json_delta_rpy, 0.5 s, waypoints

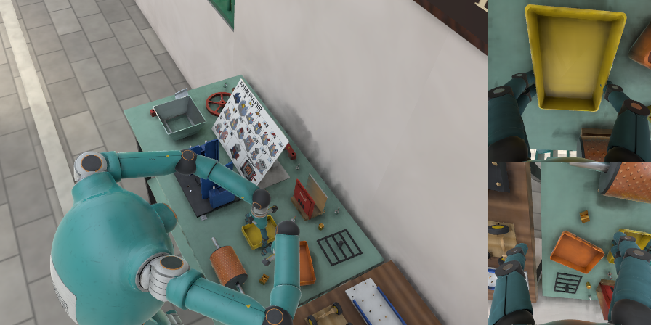R 402 -336 173, 1 0 -100, 0 100 0, 126, tips 0 -75 146, 12 74 147, -12 74 147. L 487 -124 27, 0 0 -100, -19 -98 0, 94, tips 0 57 147, 12 -53 147, -12 -54 147. Base. Camera -172 -766 1581, 42 47 -77, 78 -63 4

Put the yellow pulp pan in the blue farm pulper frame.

{"right": {"thumb": {"thumb_x": 0.0, "thumb_y": 0.1, "thumb_z": 0.0}, "middle": {"middle_x": 0.0, "middle_y": -0.1, "middle_z": 0.0}}, "left": {"position": {"x": -0.6, "y": 0.1, "z": 24.3}, "rotation": {"roll": 0.1, "pitch": 0.0, "yaw": 0.0}, "grip": 0.62, "thumb": {"thumb_x": 0.0, "thumb_y": -33.3, "thumb_z": -2.9}, "index": {"index_x": 0.0, "index_y": 27.5, "index_z": -2.0}, "middle": {"middle_x": 0.0, "middle_y": 27.5, "middle_z": -2.1}}, "base": {"forward": -0.1, "left": -0.1, "turn_left": 0.0}}
